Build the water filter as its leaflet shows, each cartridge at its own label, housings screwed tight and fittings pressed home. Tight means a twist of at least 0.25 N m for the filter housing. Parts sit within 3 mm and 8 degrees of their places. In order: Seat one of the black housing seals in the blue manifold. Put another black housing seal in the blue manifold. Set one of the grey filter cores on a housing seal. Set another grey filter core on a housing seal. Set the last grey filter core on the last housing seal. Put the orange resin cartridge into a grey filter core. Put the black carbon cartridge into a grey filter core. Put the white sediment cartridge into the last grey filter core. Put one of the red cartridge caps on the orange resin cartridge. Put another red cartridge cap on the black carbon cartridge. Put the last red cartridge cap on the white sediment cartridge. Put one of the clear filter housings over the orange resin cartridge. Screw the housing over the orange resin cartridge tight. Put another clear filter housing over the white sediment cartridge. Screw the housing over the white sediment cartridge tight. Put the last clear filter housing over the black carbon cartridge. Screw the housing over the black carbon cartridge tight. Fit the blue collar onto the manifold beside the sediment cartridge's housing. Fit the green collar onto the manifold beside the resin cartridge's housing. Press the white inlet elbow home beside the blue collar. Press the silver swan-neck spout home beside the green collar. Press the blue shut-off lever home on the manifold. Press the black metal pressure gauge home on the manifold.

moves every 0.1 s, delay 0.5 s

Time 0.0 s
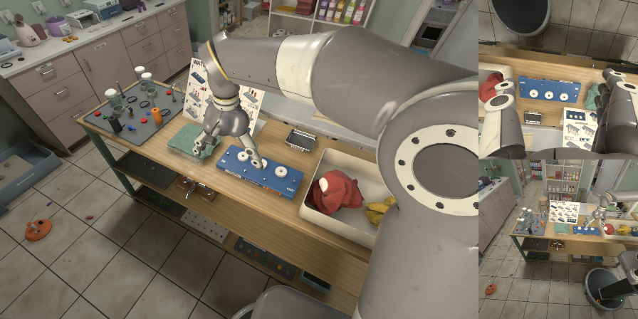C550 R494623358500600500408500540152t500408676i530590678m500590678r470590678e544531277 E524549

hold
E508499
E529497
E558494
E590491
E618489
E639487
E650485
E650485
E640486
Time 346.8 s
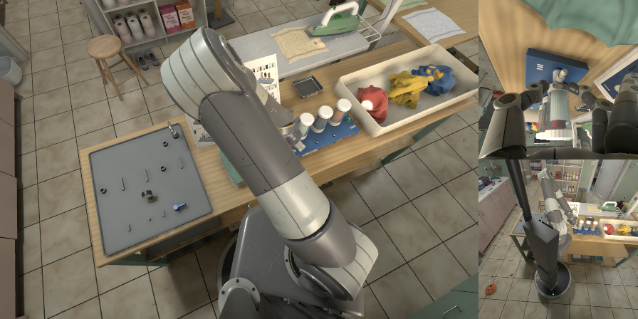C564 R556702372535588532437496577034t500471676i530621661m500528678r470623658e491560311 E512564

R465477505497520504500
R455478507497527506500
R445480507497532507500
R439484507497534508500
R438487508498535508500
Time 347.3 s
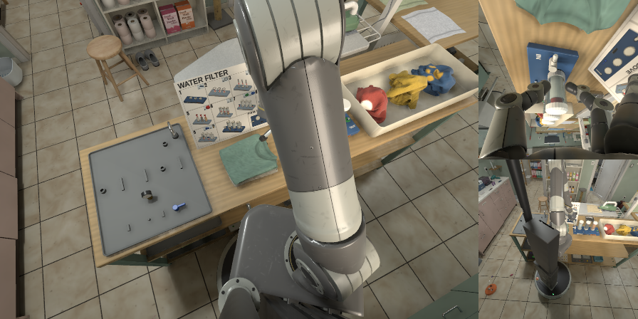C564 R549688373536589527447496585027t500473675i530624657m500524677r470625657e515540307 E512564

R439490508500536508500
R439493508501536509500
R439494507502536509500
R440495507503536508500
R440497507505536507500
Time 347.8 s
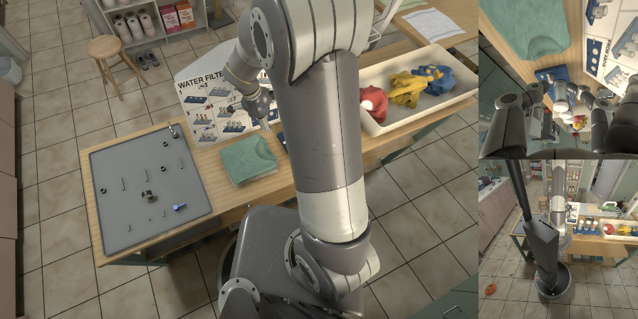C564 R524676375535594505497496600030t500472676i530624657m500525678r470623658e518539307 E512564

R439498507506536506500
R439498506506536506500
R439499505507536505500
R440500506508536504500
R439502506508535503500
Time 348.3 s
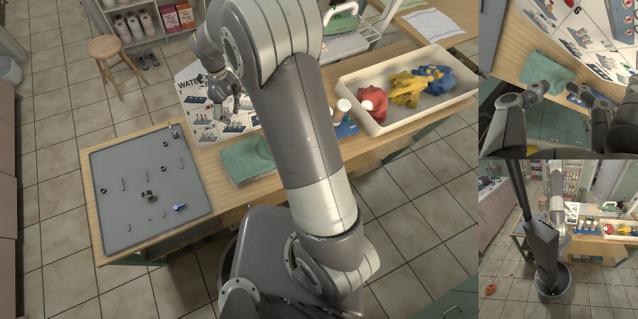C564 R490671379517598489561498579030t500472676i530624657m500525678r470623658e509547312 E512564

R439505506508535502500
R445510505508532501500
R455515503507526500500
R470516502505517500500
R486515502503508500500
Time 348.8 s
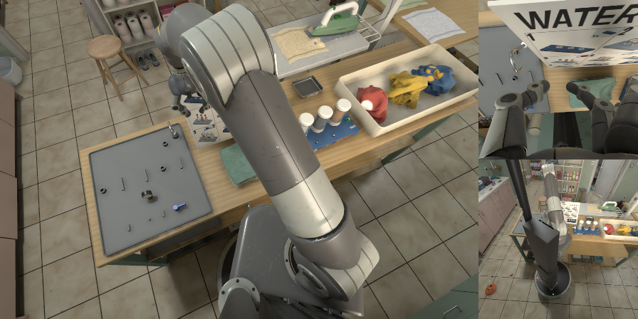C564 R460670382503600493596499527030t500472676i530624657m500525678r470623658e496554310 E512564

R497511502502503500500
R500507500
hold
R500501500
hold
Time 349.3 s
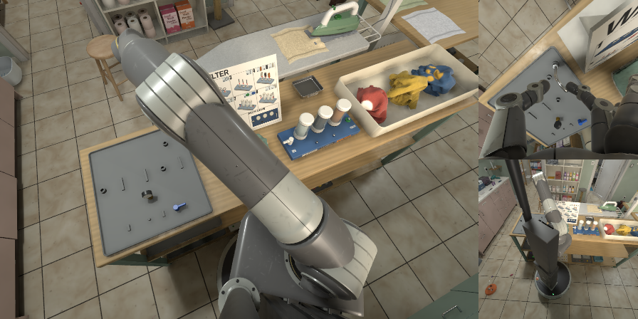C564 R431675385502600504595500470030t500472676i530624657m500525678r470623658e479568306 E512564

hold
hold
hold
R501501499502503499500t500496500m500504500
R501502499504506499500
R500503498505509498500
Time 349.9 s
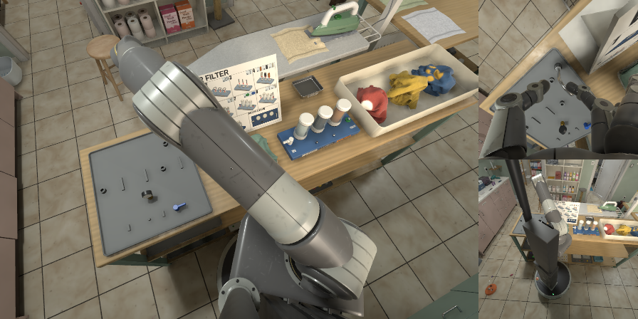C564 R429679385502600506594500465030t500472676i530624657m500525678r470623658e478570306 E512564

R500505498506511496500
R500510498505508497500
R500515499503504498500
R501521500
R500524500
R500521499
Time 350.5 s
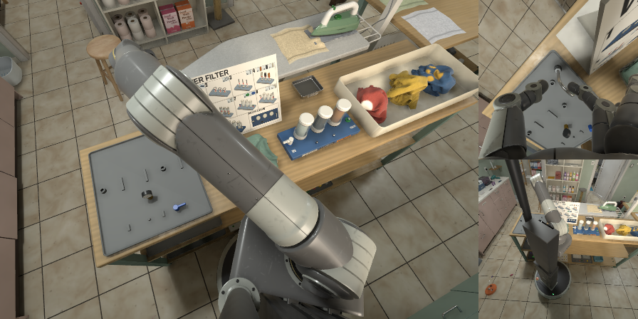C564 R429680385504599511590501457037t500469676i530624657m500529678r470623658e475570303 E512564

R500514499
R501507500
hold
hold
Rt500506500m500496500
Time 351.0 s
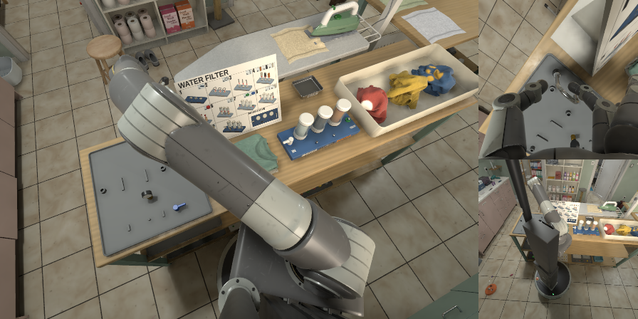C564 R429688385509598515587500450038t500468676i530624657m500529678r470623658e471576301 E512564

Rm500495500
Rt500506500m500495500
Rt500506500m500495500
Rt500506500m500495500
Rt500506500m500495500
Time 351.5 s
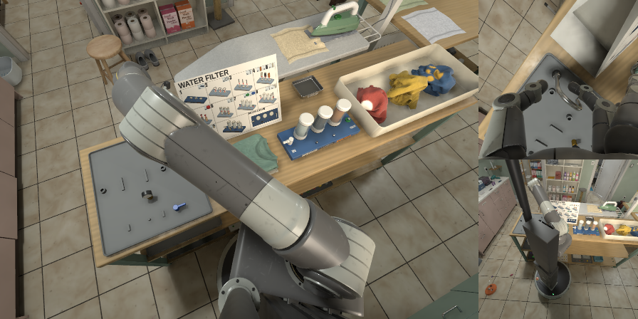C564 R429693385509598515587500450038t500468676i530624657m500529678r470623658e470578301 E512564

Rt500506500m500495500
Rt500506500m500495500
Rt500506500m500495500
Rt500506500m500495500
Rt500506500m500495500
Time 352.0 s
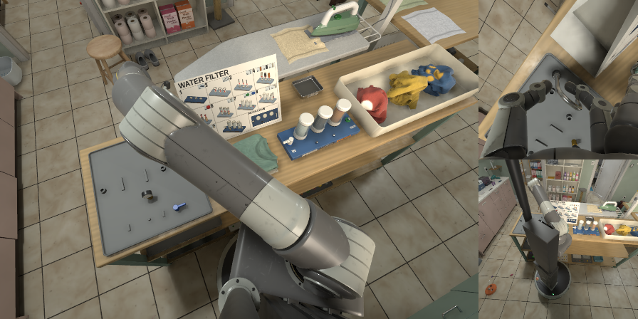C564 R429693385509598515587500450021t500477676i530624657m500522678r470623658e470578301 E512564

Rt500501500m500495500
Rt500504498i500499501m500494498r500501499
Rt500509496i500494505m500486494r500498502
Rt500515493i500493506m500480490r500494505
Rt500515493i500492506m500479490r500491507
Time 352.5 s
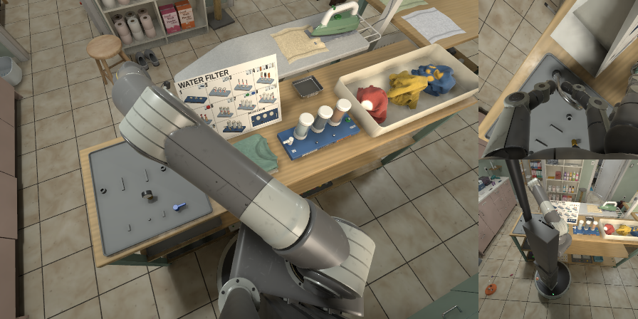C564 R429693385509598515587500450008t500484676i530624657m500515678r470623658e470578301 E512564

Rt500516493i500492506m500478490r500490507
Ri500492506r500494505
Ri500492505r500498501
Ri500492505
Ri500492505r500499501
Ri500492505r500495503
Ri500492505
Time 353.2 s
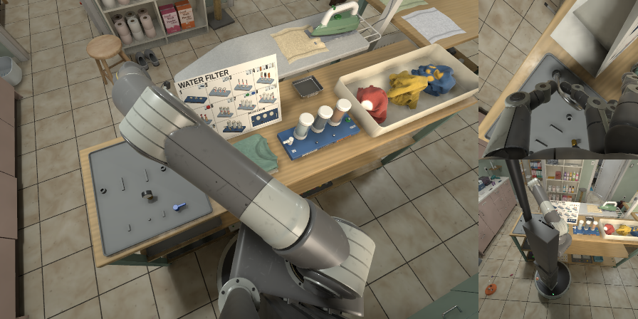C564 R429693385509598515587500450003t500487676i530616664m500513678r470611668e470578301 E512564

R500499499i500493503r500497501
Ri500496502r500498501
Ri500497501r500497502
Ri500497501r500495503
Rr500497502
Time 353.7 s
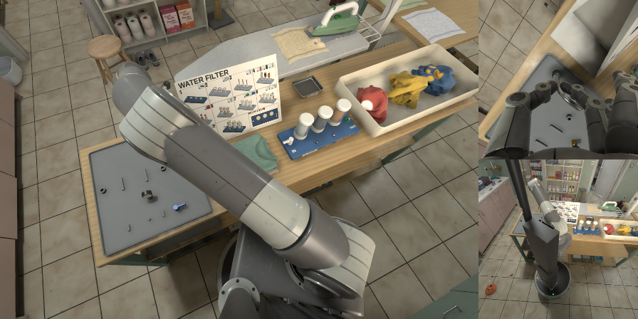C564 R429693385509598515587500450003t500487676i530604672m500513678r470608670e470578301 E512564

hold
R500495499
R500488499t500515494r500501499
R500478500
R501471500
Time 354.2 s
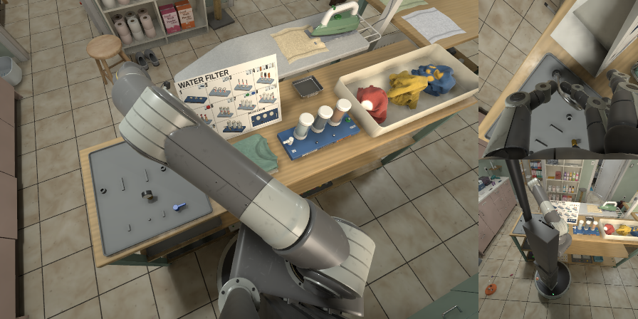C564 R429693385509598515587500450003t500487676i530596676m500513678r470601674e470578301 E512564

R503461500m500478489r500499500
R506448500r500497501
R511440499
R517439499499500500500r500496501
R525442499
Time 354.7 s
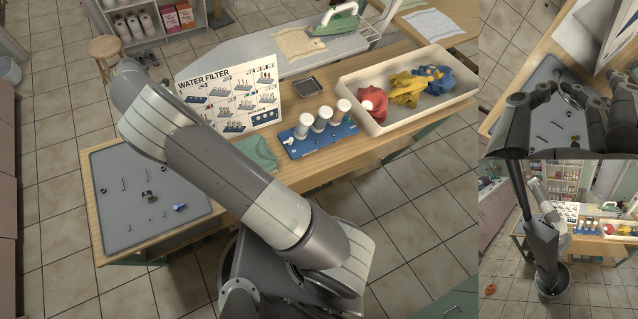C564 R429688385509598515587500450003t500487676i530594676m500513678r470600674e471575300 E512564

R534445499
R543453498
R552462497499500499500
R558472498
R562482498
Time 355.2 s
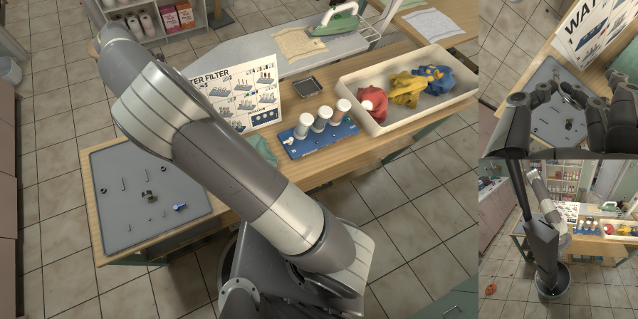C564 R433660384508598515587501451003t500487676i530594676m500513678r470597675e478560295 E512564

R565491497
R565498497498500499500
R565501498
R564503499
R564504499
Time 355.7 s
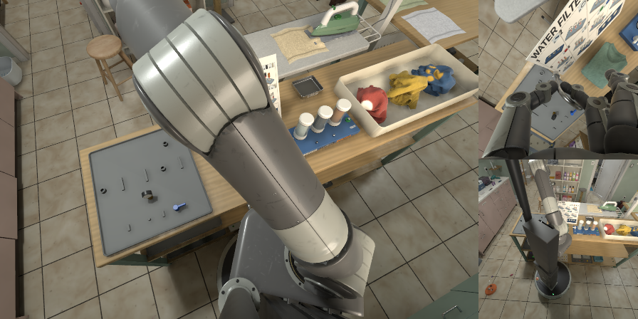C564 R454638383508599515587501451003t500487676i530594676m500513678r470595676e495541288 E512564

R565504500499500499500
R564504502
R563504504499500499500
R564503505
R564504507
